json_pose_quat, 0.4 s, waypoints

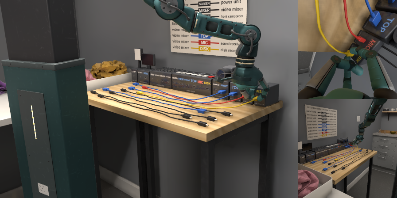R 410 -442 38, 59 -7 -81, 78 -21 59, 25, tips 0 29 106, 14 8 152, -14 8 151. Base. Camera -724 -786 355, 79 55 -26, 56 -82 -5
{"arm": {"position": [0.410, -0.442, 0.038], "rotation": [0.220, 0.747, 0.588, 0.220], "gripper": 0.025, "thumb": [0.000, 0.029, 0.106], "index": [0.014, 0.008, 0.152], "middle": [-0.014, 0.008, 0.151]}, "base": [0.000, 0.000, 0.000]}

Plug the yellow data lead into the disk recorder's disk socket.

{"arm": {"position": [0.413, -0.443, 0.038], "rotation": [0.221, 0.746, 0.588, 0.220], "gripper": 0.036, "index": [0.022, 0.013, 0.151], "middle": [-0.021, 0.012, 0.151]}, "base": [0.000, 0.000, 0.001]}
